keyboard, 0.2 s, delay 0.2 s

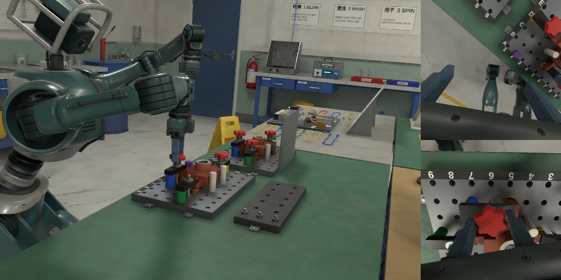R -76 357 1237, 0 100 0, 17 0 99, 47. L -58 204 1493, 0 100 0, 7 0 -100, 110. Base. Camera 467, 2 24 97, 100 -7 0

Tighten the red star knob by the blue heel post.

R> d1 e7 x10
